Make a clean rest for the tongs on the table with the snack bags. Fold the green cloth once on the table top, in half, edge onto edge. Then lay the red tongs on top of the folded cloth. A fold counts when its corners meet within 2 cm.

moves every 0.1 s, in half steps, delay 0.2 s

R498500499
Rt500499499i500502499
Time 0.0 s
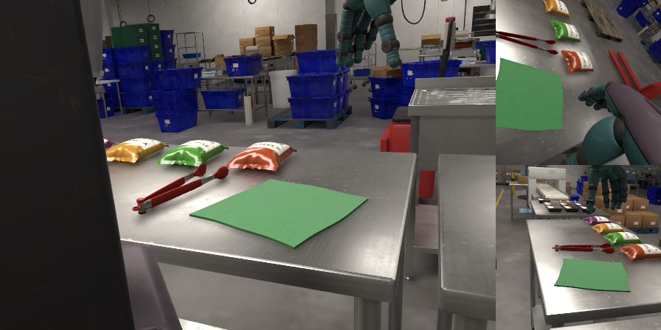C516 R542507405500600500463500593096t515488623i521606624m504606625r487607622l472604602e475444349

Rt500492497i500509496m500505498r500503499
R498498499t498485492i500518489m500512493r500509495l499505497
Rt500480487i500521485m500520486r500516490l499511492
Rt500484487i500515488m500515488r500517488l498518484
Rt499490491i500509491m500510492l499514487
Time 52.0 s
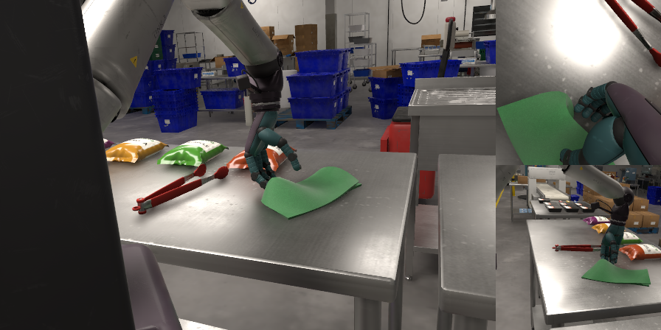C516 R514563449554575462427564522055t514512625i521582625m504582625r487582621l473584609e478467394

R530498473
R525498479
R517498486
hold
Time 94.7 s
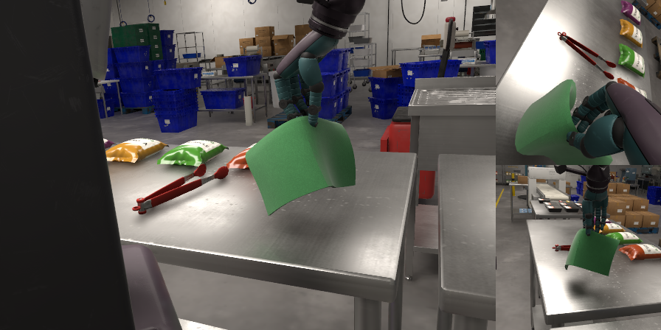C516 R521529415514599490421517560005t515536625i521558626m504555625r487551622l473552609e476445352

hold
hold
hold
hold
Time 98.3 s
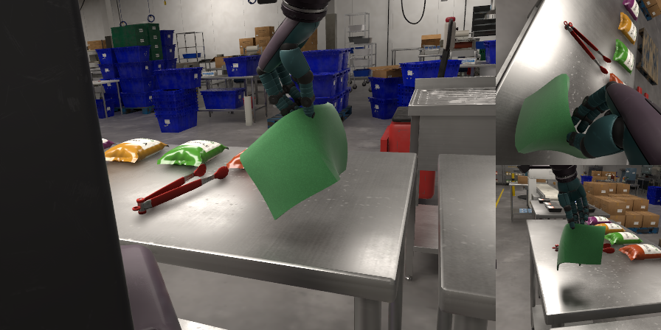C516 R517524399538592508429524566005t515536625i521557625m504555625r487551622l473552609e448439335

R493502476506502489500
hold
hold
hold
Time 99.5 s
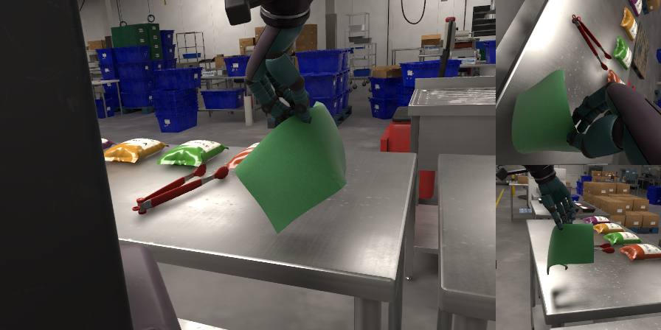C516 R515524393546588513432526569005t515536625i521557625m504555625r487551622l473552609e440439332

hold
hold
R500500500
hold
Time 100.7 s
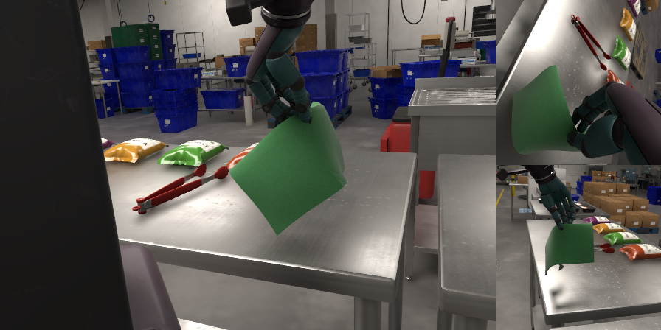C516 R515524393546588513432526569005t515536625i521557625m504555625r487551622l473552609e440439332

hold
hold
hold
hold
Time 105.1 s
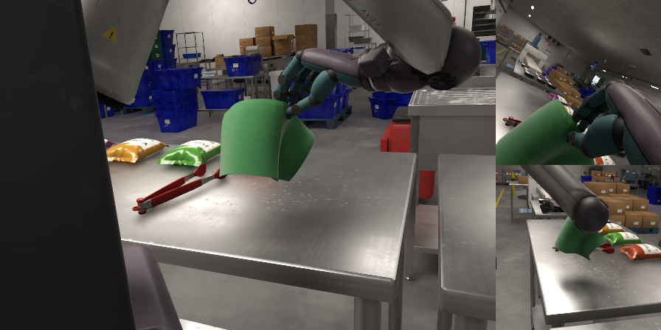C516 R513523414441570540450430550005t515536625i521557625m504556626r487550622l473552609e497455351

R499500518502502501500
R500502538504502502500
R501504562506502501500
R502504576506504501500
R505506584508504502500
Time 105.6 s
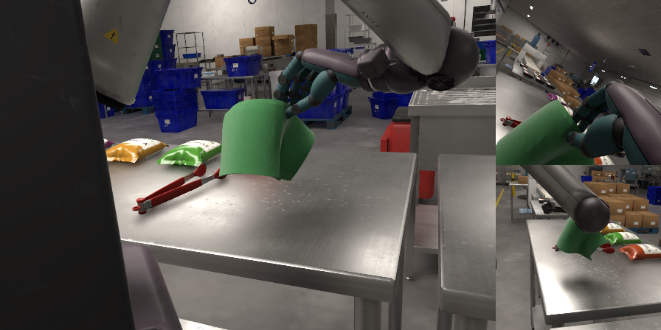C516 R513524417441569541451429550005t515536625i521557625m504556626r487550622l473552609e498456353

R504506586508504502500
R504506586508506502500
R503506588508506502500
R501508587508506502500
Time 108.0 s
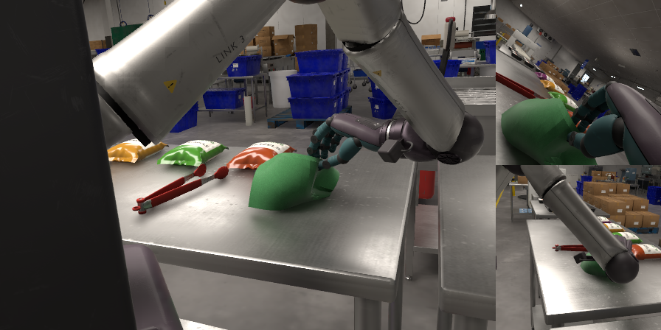C516 R528552434447569549451428549005t515536625i521557625m504556625r487550622l473552609e516478363

hold
hold
hold
hold
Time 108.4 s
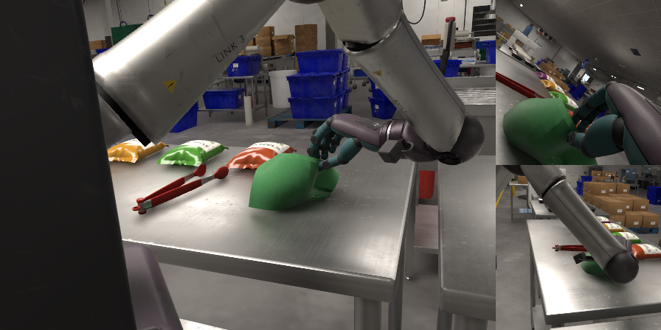C516 R528552434447569549451428549005t515536625i521557625m504556625r487550622l473552609e516478363

hold
hold
hold
hold
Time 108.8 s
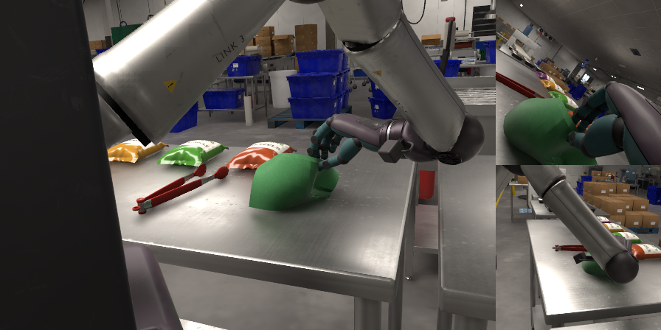C516 R528552434447569549451428549005t515536625i521557625m504556625r487550622l473552609e516478363

hold
hold
hold
hold
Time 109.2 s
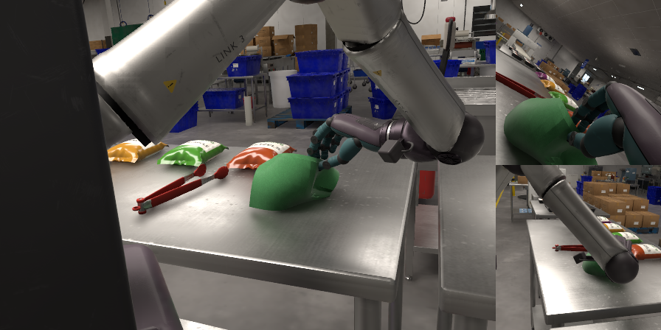C516 R528552434447569549451428549005t515536625i521557625m504556625r487550622l473552609e516478363

hold
hold
hold
R501482498496504486500
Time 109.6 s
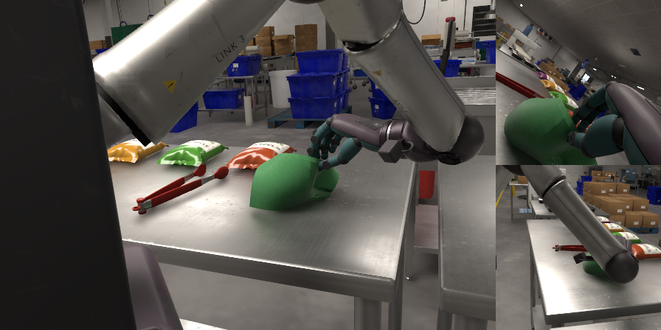C516 R528552434447569549451428549005t515536625i521557625m504556625r487550622l473552609e516478363

R503466499492508473500
R503452499488512459500
R501448498487514457500
R500448500485514456500
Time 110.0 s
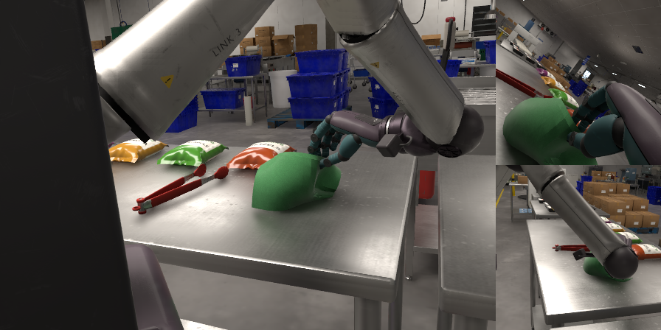C516 R529549434455575548447434553005t515536625i521557625m504556625r487550622l473552609e511471362

R501448498485514456500
R501448498486512454500
R498448495486512454500
R495448493486510454500
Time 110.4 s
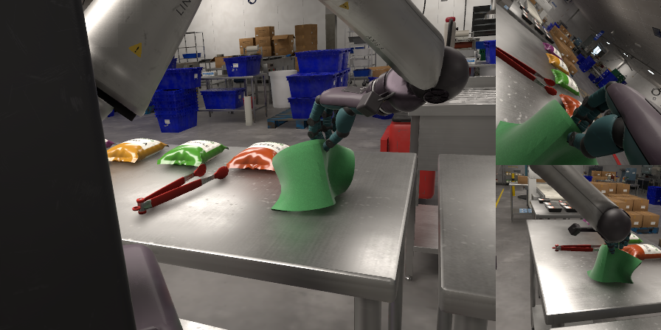C516 R530541434479587544437454562005t515536625i521557625m504556625r487550622l473552609e497457360

R492448489485508456500
R488450484483504455500
R485452481483504455500
R483458477483502455500
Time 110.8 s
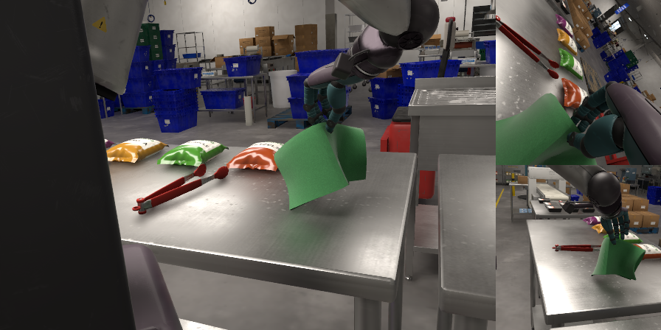C516 R531532432508593535431480569005t515536625i521557625m504556625r487550622l473552609e482448356

R477464472483502455500
R468476458479500459500m500499500
R461488442474500463500
R458498439473500470500
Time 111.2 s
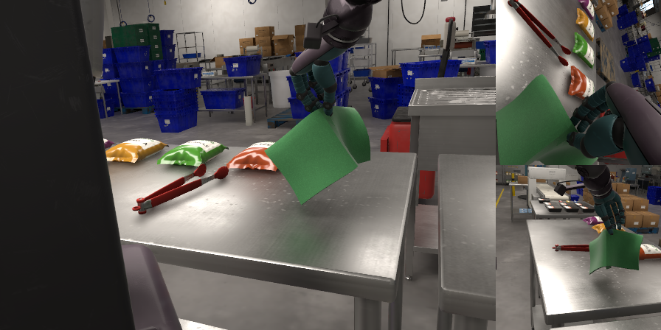C516 R529527428530591527429502571005t515536625i521556625m504556625r487550622l473552609e468442350

R460504444477500476500i500499500
R467506455481500481500
R476504464487500486500
R485502478491500491500
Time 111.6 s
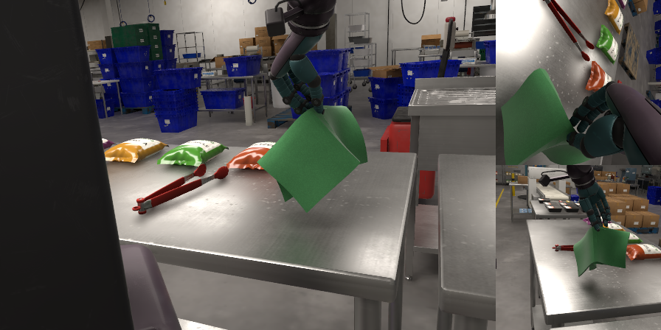C516 R522526417547587513432526569005t515536625i521556625m504555626r487550622l473552609e456439343

Ri500499500
R497500496
Rr500499500l500499500
Rm500499500
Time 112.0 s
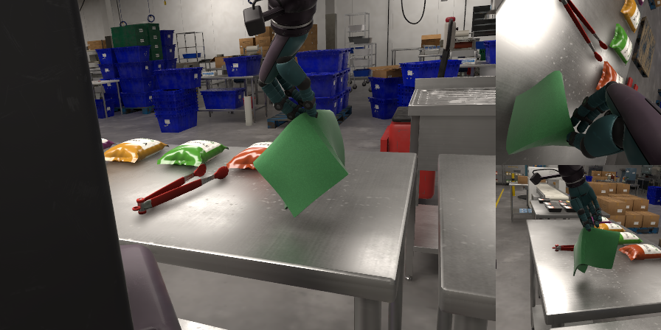C516 R521527415550586510433531567005t515536625i521556626m504555626r487550622l473552609e454439340

hold
hold
Rt500502499
Rm500498499
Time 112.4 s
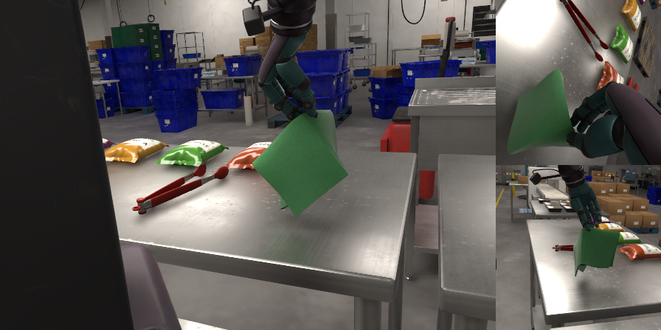C516 R521527415550586510433531567005t515536625i521556626m504555626r487549622l473551609e454439340

hold
Ri500499500
hold
hold
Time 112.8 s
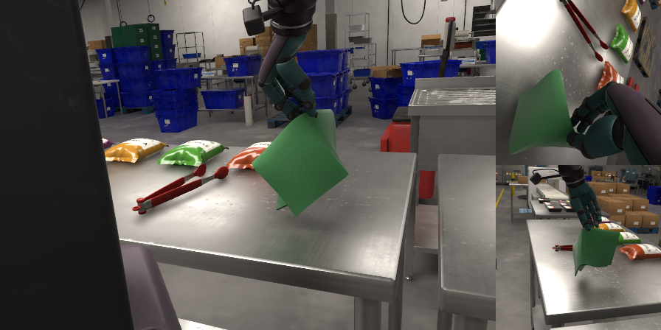C516 R521527415550586510433531567004t515536624i521556626m504555625r487549622l473551609e454439340

hold
hold
hold
hold
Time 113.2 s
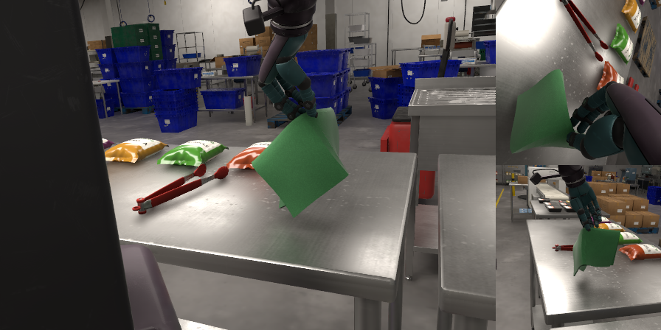C516 R521527415550586510433531567004t515536624i521556626m504554625r487549622l473551609e454439340

hold
hold
hold
hold
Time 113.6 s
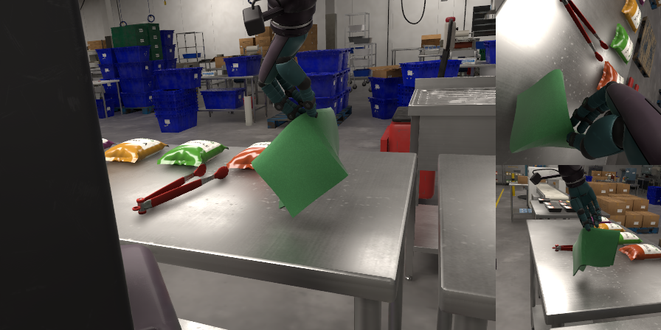C516 R521527415550586510433531567004t515536624i521556626m504554625r487549622l473551609e454439340

hold
hold
hold
hold
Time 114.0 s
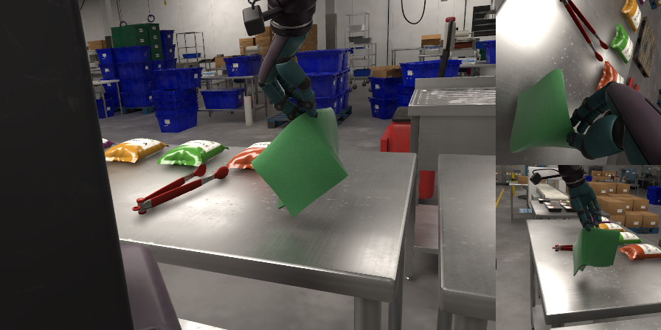C516 R521527415550586510433531567004t515536624i521556626m504554625r487549622l473551609e454439340

R501500482495502504500
R499500463494502508500
R502500442489502512500
R502502428486502513500
R502502420485504515500
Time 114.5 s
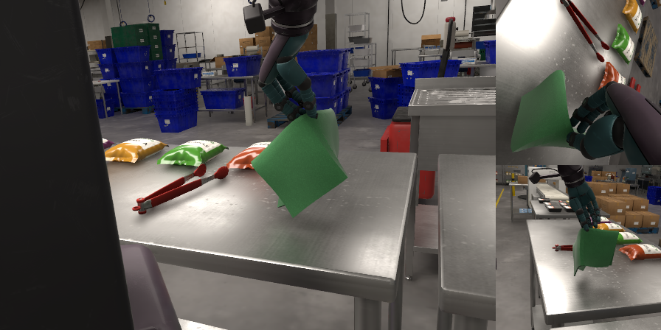C516 R520527411548587508433531567004t515536624i521556626m504554625r487549622l473551609e453439340

R502502417484504517500
R501502414484504517500
R500502416483504516500
R499506418483504516500
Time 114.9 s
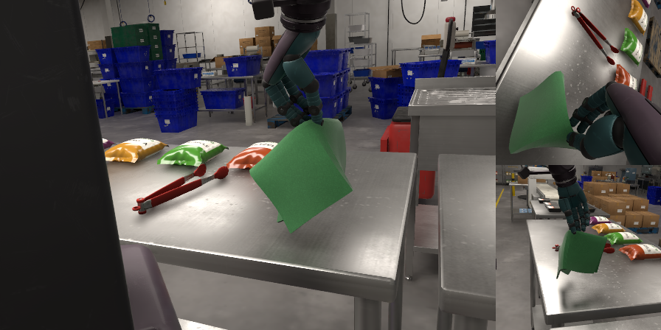C516 R520527396539592499431530566004t515536624i521556626m504554625r487549622l473551609e452439338

R498510419482504517500
R490524426477506517500
R479536437471510516500
R469550452469512515500
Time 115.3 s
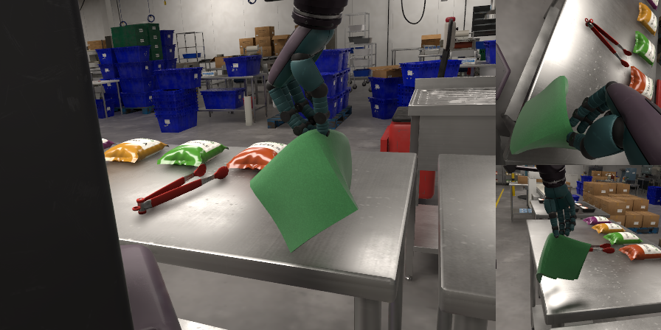C516 R520529384532594490430530564004t515536624i521556626m504554625r487549622l473551609e453439339

R459556467471510512500
R449558484482506504500
R440558497491500495500
R434554508500498491500
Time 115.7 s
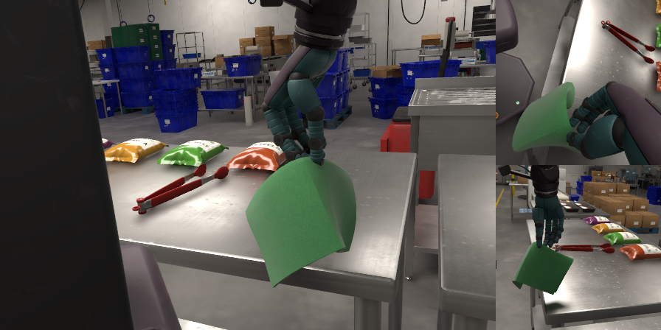C516 R514537375523593473431535563004t515536624i521556626m504554625r487549622l473551609e454439340

R432552513504496488500
R431548515
R430546517
R430544517503498499500
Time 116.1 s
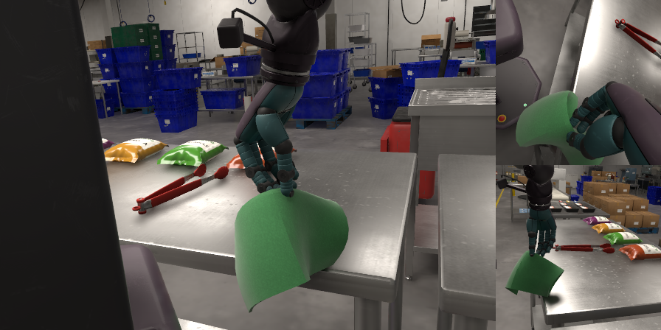C516 R504546376527592472432539562004t515536624i521556626m504554625r487549622l473551609e450439336

R429542518
R427542518504500502500
R429542518
R432540525503500504500
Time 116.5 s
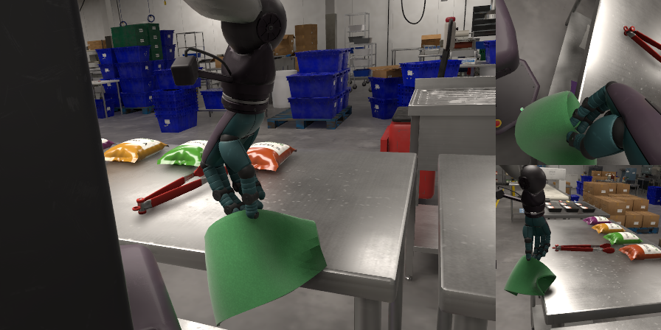C516 R492554379529592473432539562004t515536624i521556626m504554625r487549622l473551609e448439335

R442538537503500504500
R463530553504504502500
R486522568504506502500
R506514578504508502500t500503500
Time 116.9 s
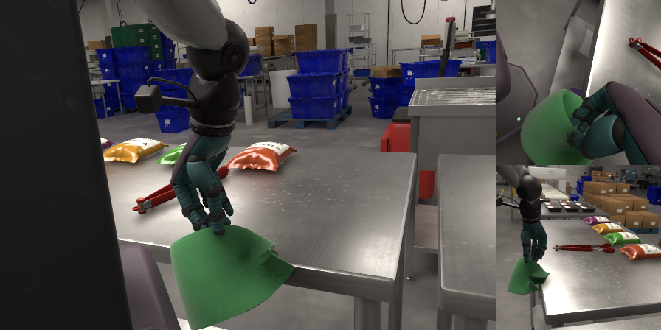C516 R481560384527593474432538562004t515536624i521556626m504554625r487549622l473551609e450439337

R517510582502508501500
R523506583502508501500
R525506584502508501500i500498499
R526506582504508502500
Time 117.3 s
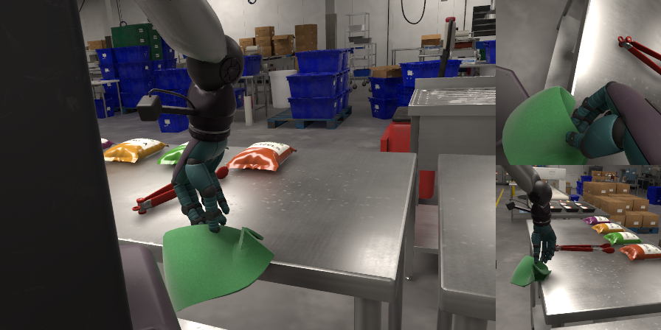C516 R482563397526593474434537566006t516535625i521556626m504556626r487549622l473551609e457440347

R524506581504508502500r500499500
R524506581502508501500
R524506581502508501500
R524506581502508501500
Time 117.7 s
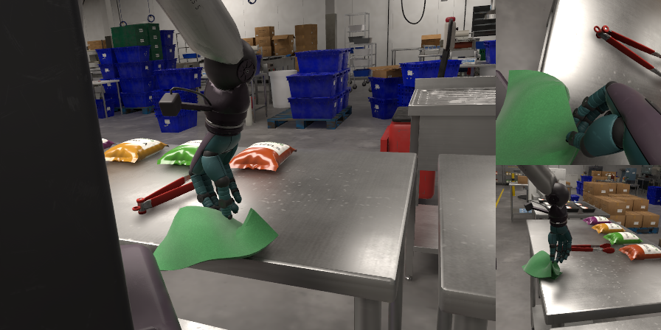C516 R486564411524593473437535569004t516536625i521557626m504554625r487549622l473551609e463443357

R524506581502508501500
R524506581502508501500e532526551
R523506580502506501500
R520506572502506501500
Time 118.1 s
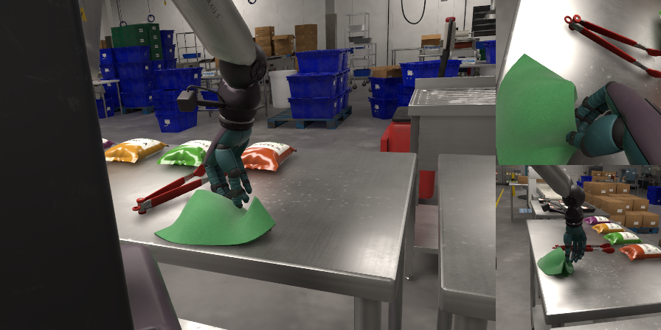C516 R490565424522594472440535572004t516536625i521557626m504554625r487548622l473551609e467447367

R519506562503506499500
R515504549
R512504536503504499500
R509504521
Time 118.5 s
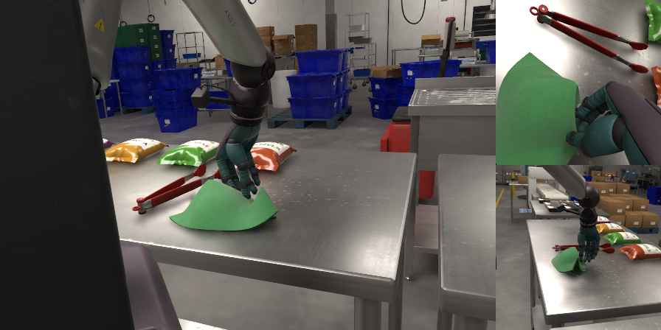C516 R493566437520594472443535574005t516536625i521557626m504554625r487548622l473551609e471451374

R504502509
hold
hold
hold
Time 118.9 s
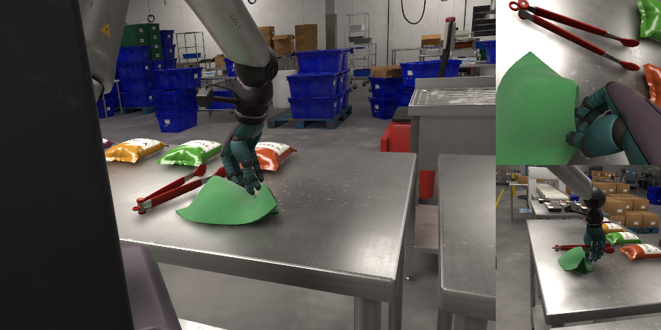C516 R494566441520594472444534575005t516536625i521557626m504554625r487548622l473551609e472452376

R496484495507494499500
R492466494517488498500
R487442491527482496500
R483426489534480496500
R481416490537478495500
